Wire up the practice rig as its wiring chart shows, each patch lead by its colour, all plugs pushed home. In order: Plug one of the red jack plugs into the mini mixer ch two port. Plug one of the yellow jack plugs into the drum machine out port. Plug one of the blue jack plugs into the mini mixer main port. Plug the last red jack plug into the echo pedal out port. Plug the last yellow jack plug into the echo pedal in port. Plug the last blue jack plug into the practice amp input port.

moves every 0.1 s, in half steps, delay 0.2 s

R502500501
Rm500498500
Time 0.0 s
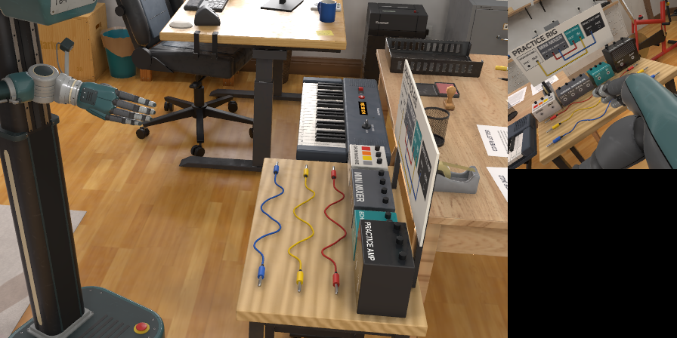C529 R436650593575542552562485423096t515488623i521606624m504606625r487607622l472604602e325628533

Ri498500500m500481499r500489501l500498501
Ri496500500m500456485r500458494l502476507
Ri495500500m502444462r502436467l506446496
Rm502458456r503448447l507438468
Ri498500500m502481468r502475456l504461454
Rl502488462
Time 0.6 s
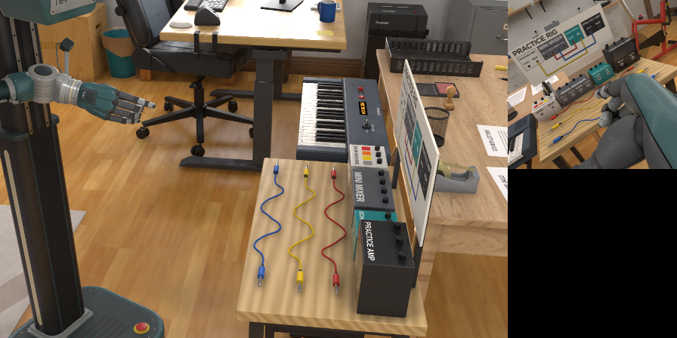C529 R436650593575542552562485423073t515488623i516605624m505548592r489543592l477551599e325628533

Rm500499494
Rm500500495r500501495l501501494
Rl500500498 B503502505
B512509518
B524518536
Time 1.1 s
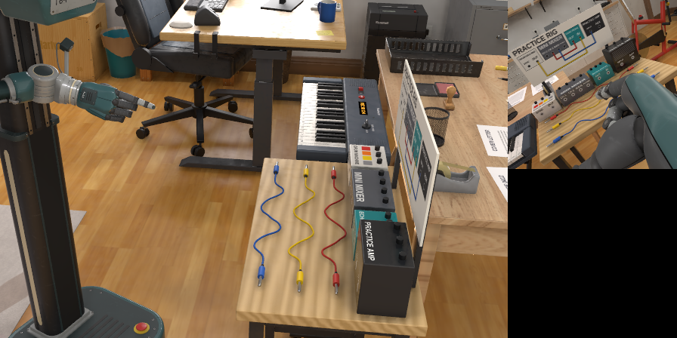C529 R436650593574542552562485423072t515488623i516605624m506543575r490540567l479539560e325627533

B534528552
B542534564
B545538571
B545538571
B542535566
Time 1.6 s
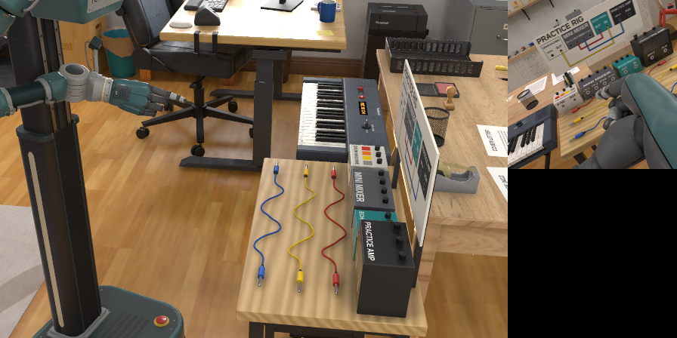C529 R460650610562542567577485438072t515488623i516605624m506543574r490540566l478539560e359628528

B535529555
B526521541
B514512523
hold
hold
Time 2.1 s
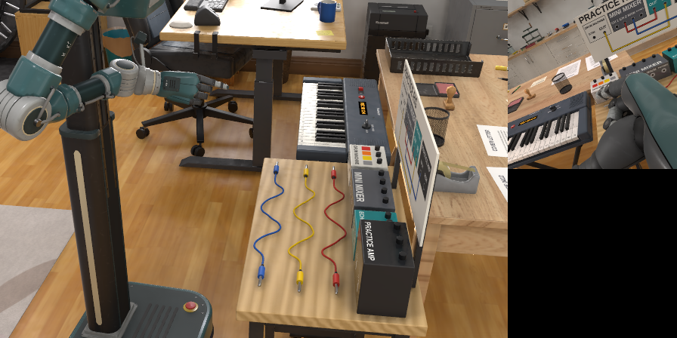C529 R475650625551542575586485450072t515488623i516605624m506543574r490540566l478539560e391627528

hold
hold
hold
hold
hold
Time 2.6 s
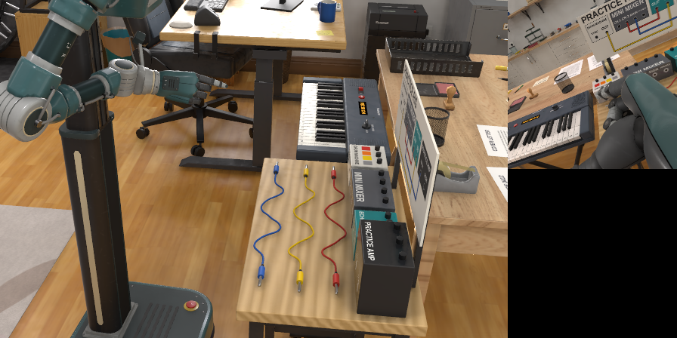C529 R474650624551542575585485450072t515488623i516605624m506543574r490540566l478539560e391628528

hold
hold
R502504501
R501518503e500516500
R501536503e500534500
R501550503e501546498
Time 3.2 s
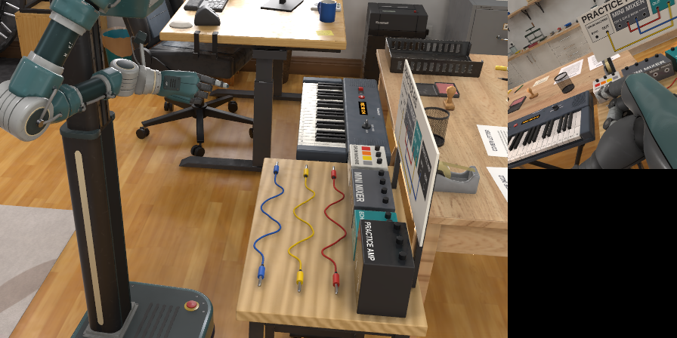C529 R474650624551542575585485450072t515488623i516605624m506543574r490540566l478539560e391628528

R502556501e503546499
R502550501e501544498
R503544502e501544498
R502538501e498542499
R502528501e497538498
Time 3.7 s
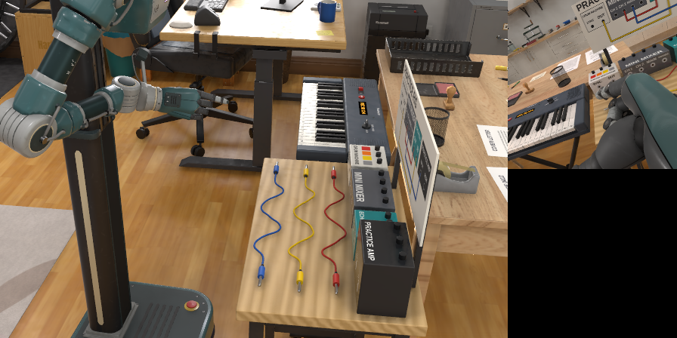C529 R474663625551542575585485450072t515488623i516605624m506543574r490540566l478539560e392640528

hold
hold
hold
hold
hold
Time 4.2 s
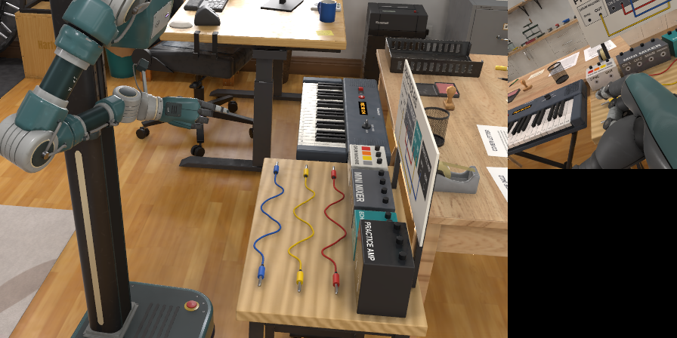C529 R474667625551542575585485450072t515488623i516605624m506543574r490540566l478539560e391645528

hold
R505498503502498497500
R512488508506496492500
R518478512511492488500e515506496
R523470516514486483500e520508492
R526464522517480478500e530510489
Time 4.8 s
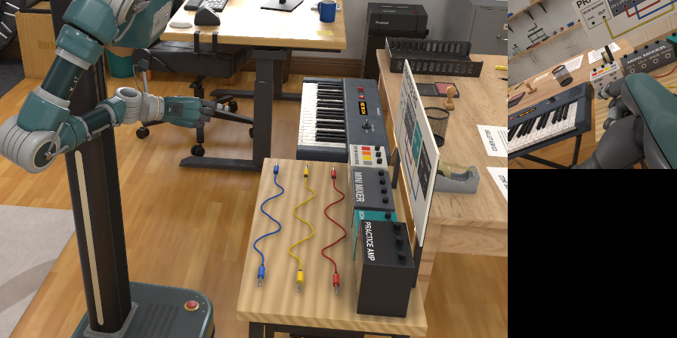C529 R476664626551536578586483452072t515488623i516605624m506543574r490540566l478539560e393646528

R526460525517474475500e539512485
R523458530517466475500e546514483
R520464531513460477500e553514478
R515474532508456481500e559512477
R514490529502452487500e565508476
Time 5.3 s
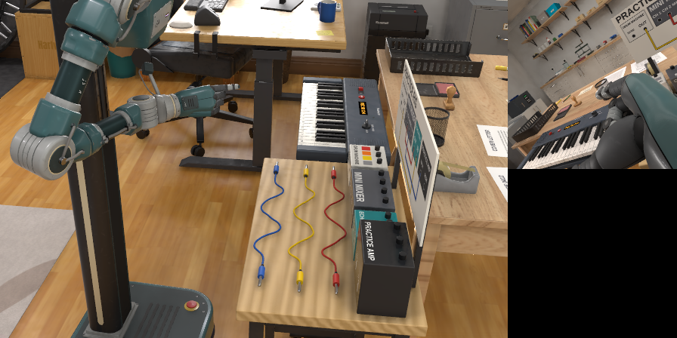C529 R480654633534515593591471471072t515488623i516605624m506543574r490540566l478539560e403649525

R516508523492452494500e567506476
R524526511482458502500e570504472
R534542499471466507500e571500474
R551552486463476511500e571496474
R565556472460488516500e569492477
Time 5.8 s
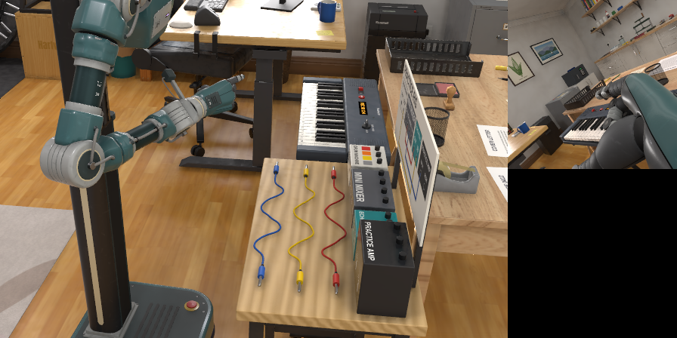C529 R484657637498523597594467510072t515488623i516605624m506543574r490540566l478539560e419651520

R586558455456502518500e567490476
R601550441456514518500e563486478
R604536433461524515500e554486481
R604522428466532511500e548484482
R598510427472536505500e543486483
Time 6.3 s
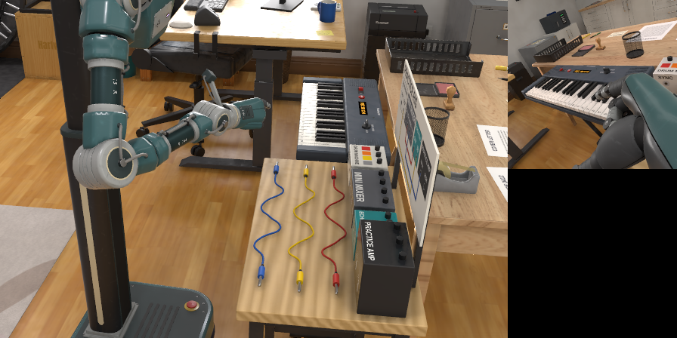C529 R506671625495555583598486515072t515488623i516605624m506543574r490540566l478539560e436648514

R592498429477538501500e536486486
R580490436483534500500e530488489
R565486447488530499500e523488494
R545488463492522497500e516492494
R526490479495514497500e509496497
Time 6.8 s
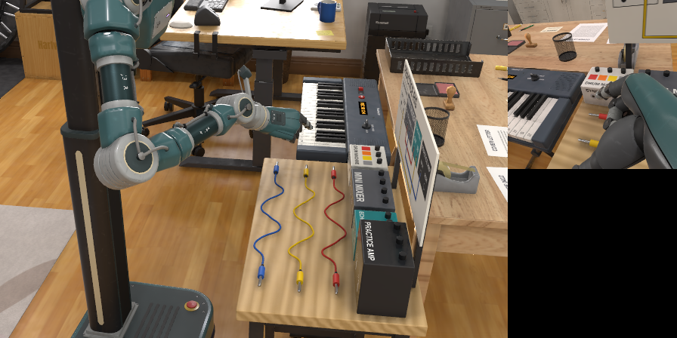C529 R530672607516569570599489488072t515488623i516605624m506543574r490540566l478539560e445645511

R510496492
hold
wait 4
R496498502
R495498504
hold
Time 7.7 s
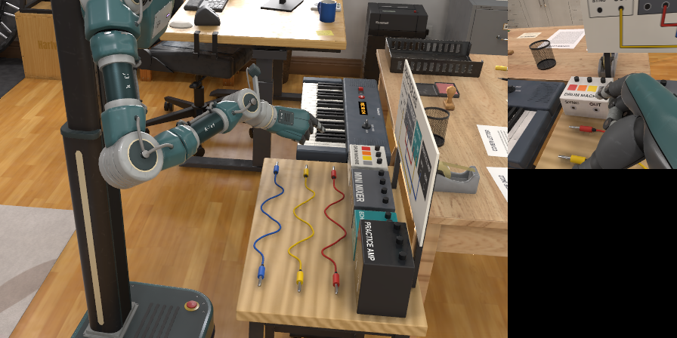C529 R534670603522570568598488482072t515488623i516605624m506543574r490540566l478539560e447644511

hold
hold
R506508502t500504501i500496501
R514516500t500510501i500491501
R529530493t500511501i500489501
R541542487t500513500i500487500
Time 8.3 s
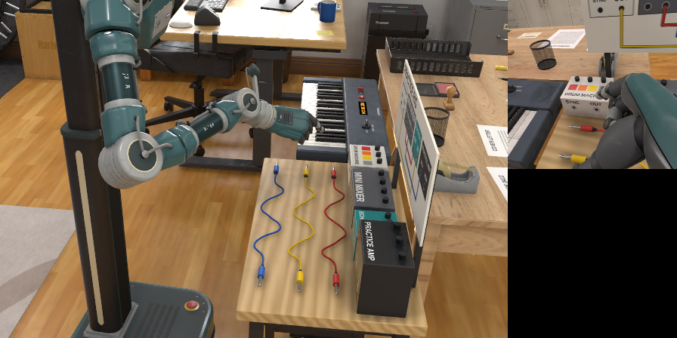C529 R534671603522570568598488482068t515490624i516603625m506543574r490540566l478539560e447645511

R550554481500502500500t500512500i500487500
R552560480t500513500i500487500
R553562483t500514500i500487500
R550560491t500513500i500487500
R542552502t500510500i500488500
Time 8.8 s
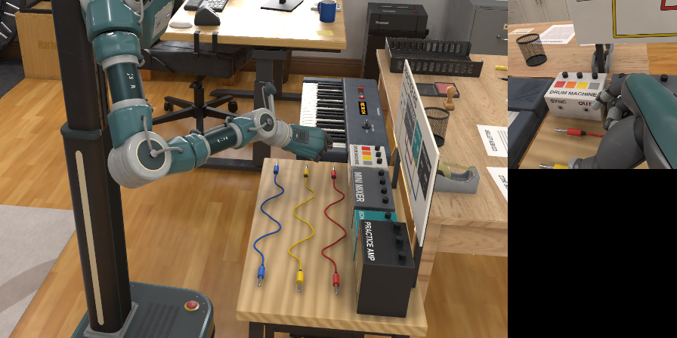C529 R547686599522570568597488481035t515512624i516580625m506543574r490540566l478539560e453646515

R532542510t500509500i500490500
R517528514t500508500i500496500
R509516511t500502500i499497500
R503506507t500503500i499498500
Rt500502499i500496499r500500499
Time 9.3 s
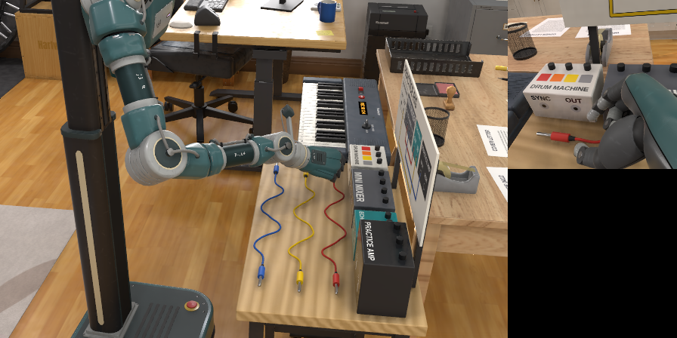C529 R555695600522570568597488481016t515525624i516568625m506543574r490540566l478539560e457648521

Rt501511497i502489497m500500498r500500497l501500498
Rt500502500i500498500m500500501r500500499l501500500
R498500503t500506499i500494499m500500499r500500499l500500499
R502502508t499496502i498506502m500500501r500500501l500500501
R505504513i499504501r500500501
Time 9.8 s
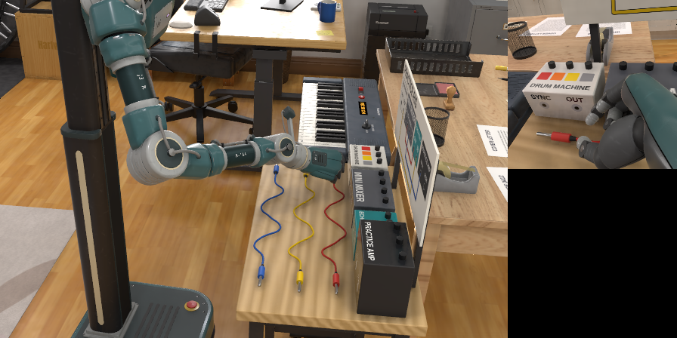C529 R555696601522570568597488481007t516531623i516562624m506543574r490540565l479539559e457648522

R509506523
R511512530t500498500e521504522
R514518536e523506530
R516524537e520510538
R512530535e513514541
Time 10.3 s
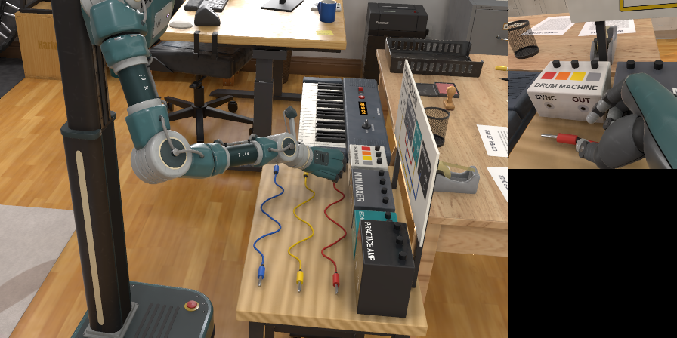C529 R557698605522570568597488481012t515528625i515565625m506543574r490540566l479539559e461650527

R509534530500498500500e510514538
R505532521
R503528514
R500520507
R499514504
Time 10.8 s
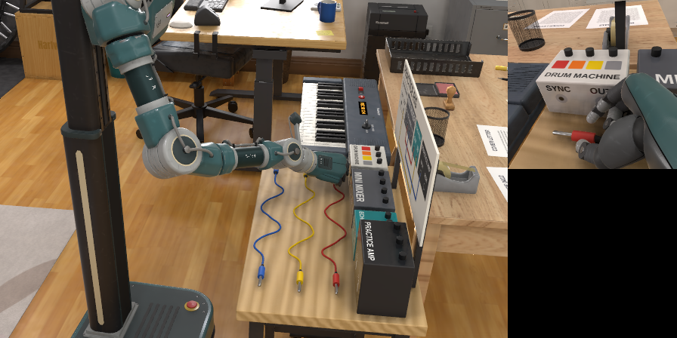C529 R560705613521570568598488482012t515527624i515565625m506543574r490540566l479539559e463653535

hold
Rt497499500
Rt496499501
Rt495498501
Rt496500501i500497500
Rt496504500i500495500
R496508502t497505500
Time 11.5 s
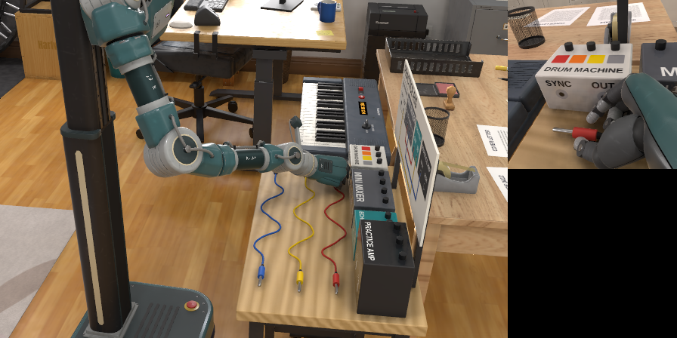C529 R560707613521570569598488482011t518529624i515565625m506543574r490540566l479539559e464653536

Rt497505500i501495500
R497506501t497505500i501495500
Rt496505500i501495500
Rt496502499i500498499
Rt497506498i501494498m500500499r500500499l500500499
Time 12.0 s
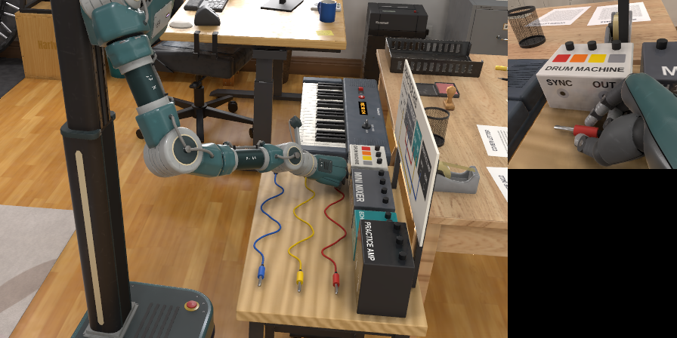C529 R560707613521570569598488482003t519533625i516559626m506543574r490540566l479539559e463653536

Rt497508497i501493497m500500497r500500497l501500497
Rt497509497i501493498
Rm500500497r500500497
Rm500500497r500500497l501500498
Ri501492498m500500497l500500498
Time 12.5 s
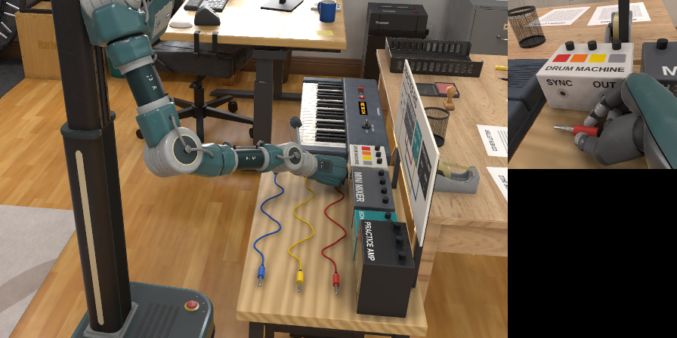C529 R560707613521570569598488482001t519534624i516558626m506543571r490540563l479539557e463653537

Rt497509497i501491497m500500497r500500497l500500498
R497498501t497515495i502485494m500500497l500501498
R496492499t498517494i503483493m500500497r500501497
R491482499m500500497l500501498
R487470501t499512496i502488496m500500497r500501498l500501498
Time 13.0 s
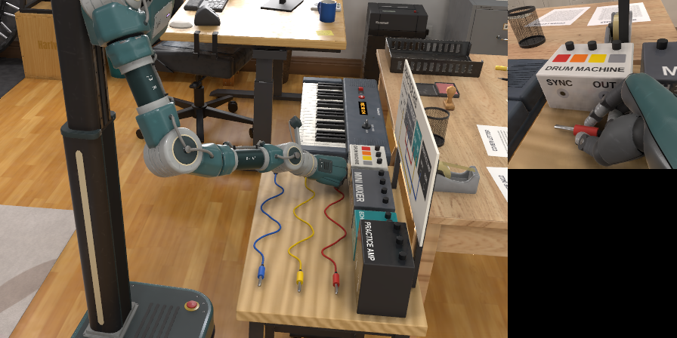C529 R560707613521570568598488482001t517535624i516557625m506544567r490540559l479540554e463653536

R483468503t498508498i501493498m500501498r500501498
R483472503l500501499
R489484502t499508498r500502499
hold
hold
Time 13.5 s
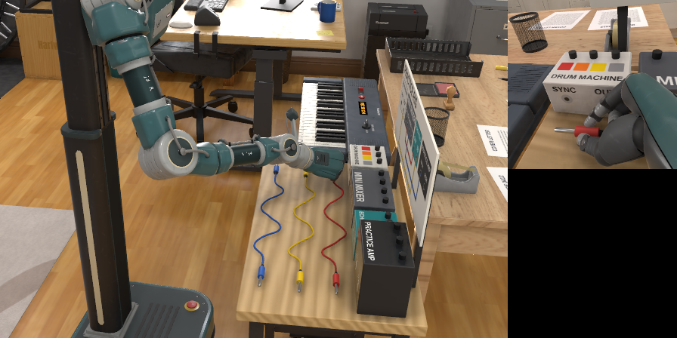C529 R557700613521570568598488482002t516534624i516558626m506545564r490541557l478541551e460653533

R496498502501508503500
R492496502499518504500
R486494500501528506500
R482492495503536507500t501509497i501491497e442532553
R479494488502540508500t502511497i502489496
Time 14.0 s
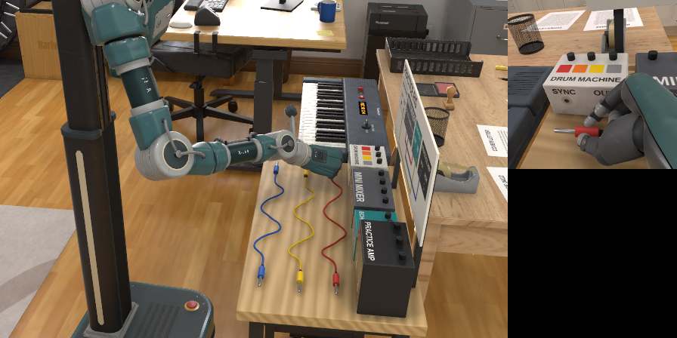C529 R556700613527570566595491471002t516535624i516558626m506545564r490543556l478541551e455657537

R478494483502542508500t502513496i502487495m500500499
R472494476503542507500t501514496i502486495
R469492471504540508500t501516494i502485494r499501499e443516548
R470492465504540508500t501518494i503484494e460508523
R474494463504540508500e479502505
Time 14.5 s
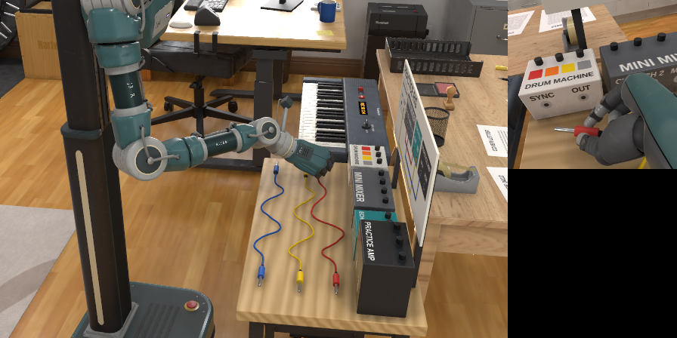C529 R551698608542571557582498443001t517535625i516557625m506545563r490543556l478541551e439663551

R477496463505540506500t501517494i503483493e493500493
R482498463505540506500e503498488
R487500459505542506500e512498486
R491502460507540505500e510498500
R495504461507540505500t500511496i502488496l500500499e508500510
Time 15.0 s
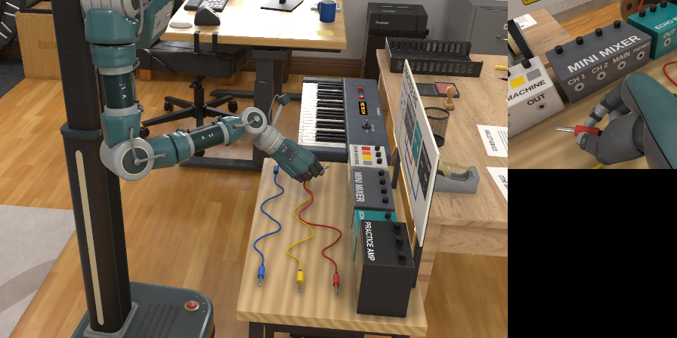C529 R546697596556572541554507416000t517536624i516557625m506545563r490543556l478542551e437663550

R498506464507540505500t500510497i501490497e515500510
R504506469507540505500t500508497i501492497e521502519
R508508474508540503500t500508498l501500500e519502532
R510508482508540503500i501492497r500500501l501500501
R512508486508540503500m500500501
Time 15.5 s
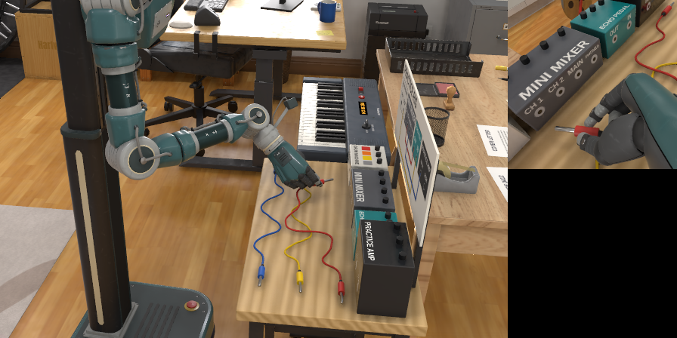C529 R546699587565572526524513404001t517535624i516558625m506545563r490543556l478542550e440663554

R512506493506538502500
R511504498507534500500
R507502500504524501500
R503502499502512501500
R501500498500504500500
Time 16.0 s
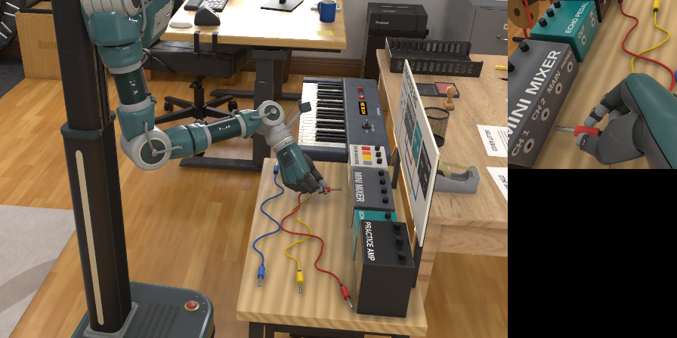C529 R550700583569571509491521403002t517535625i516558625m506545564r490543557l478542551e445663566

hold
R499498502
hold
hold
R500498500498502499500e508500491
R504498498499504497500e515498486
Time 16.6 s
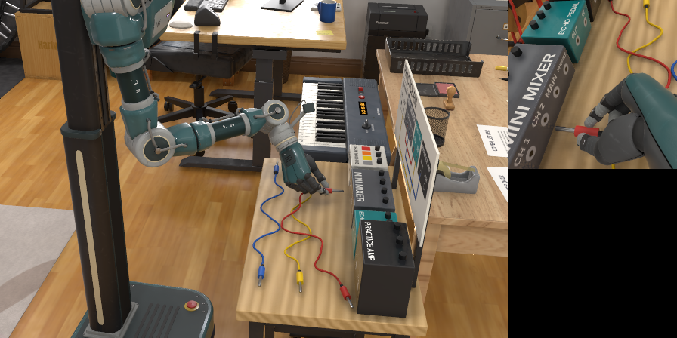C529 R550700583570571508489521403002t517535625i516558625m506545564r490543557l478542551e446662567

R505498496e517498482
R504498498501502498500e513498485
R506498499e513498492
R513498499
R514500500
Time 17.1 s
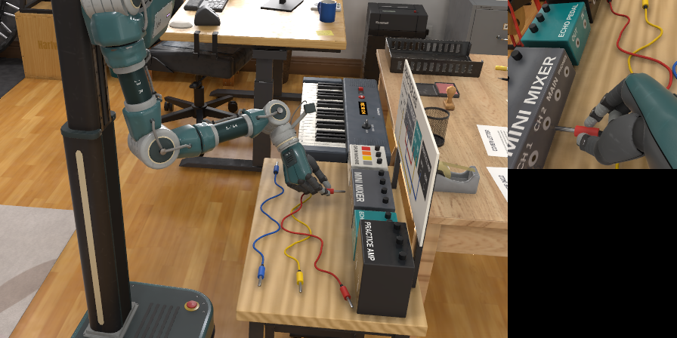C529 R552700582571570506487521403002t517535625i516558625m506545564r490543557l478542551e449662563

R517500500
R517500500
R517498500
R511500502
R503498502
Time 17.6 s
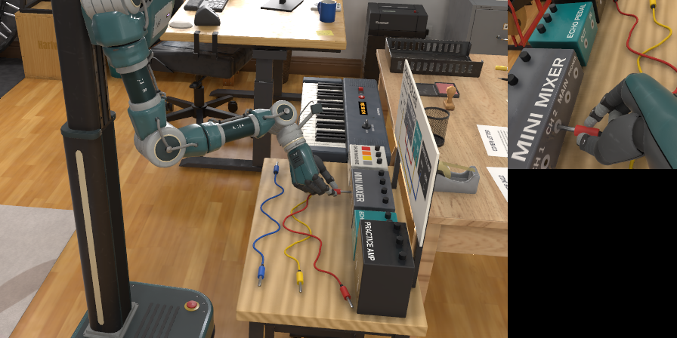C529 R556700581571570506487521403001t517535625i516558625m506545564r490543557l478542551e453661564

hold
Rt501508497
hold
hold
Ri501493498
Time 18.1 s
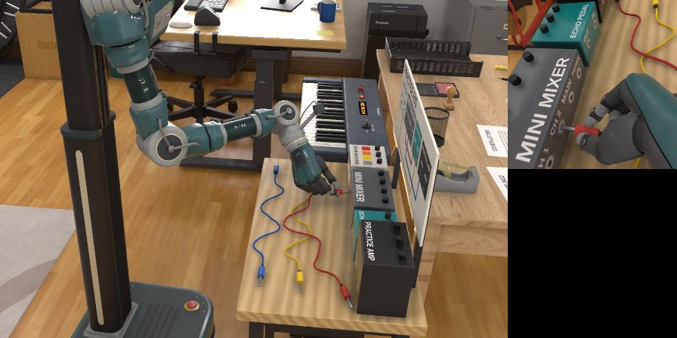C529 R556700581571570506487521403001t517535624i516558625m506545564r490543557l478542551e453661564

R502500501
hold
hold
Rt500509498i501490497
Rt501511497i502488496m500500499
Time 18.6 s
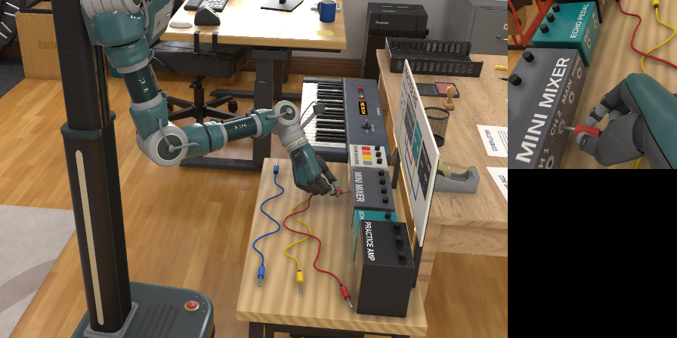C529 R556700581571570506487521403001t517535624i516558626m506545564r490543557l478542551e453661564

Rt500505498i501494498
R499500502t500500499i500501500m500500501
Rt500499500m500500501
R496500502t500499500i500502500
R491502503t500498500i499502500
R482504505499498502500t500497500i499503500
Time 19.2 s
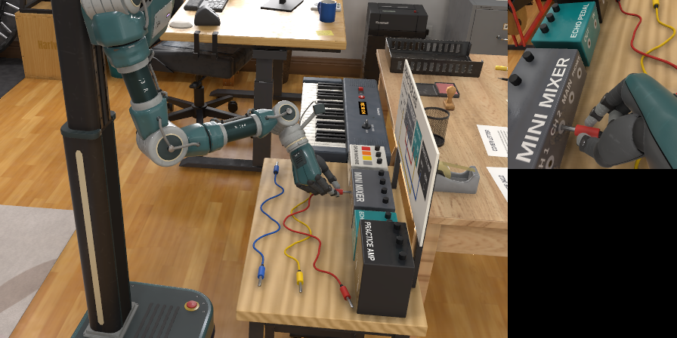C529 R557700581571570506487521403003t517534624i516559626m506545564r490543557l478542551e453661564

R474506506t500496500i499504500
R471504507499498502500t500498500m500500501r500499501l500499501
R478502504t499499500m500499505r500499502l500499504
R489500502500498500500i500501500m500500504r500497504l500499503
Rt498499500m500499507r500497505l501498503
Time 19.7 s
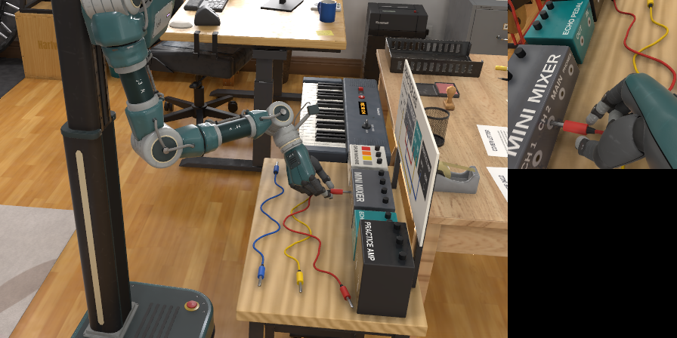C529 R552701582570571507488521403009t517530624i515564626m507545565r490543557l478541552e449662564

Rl501498503
Rm500500505r500499503l501499503
R498500503t500504500i501494500r500501504l500500504
R496502502
Rt500504500i501494500
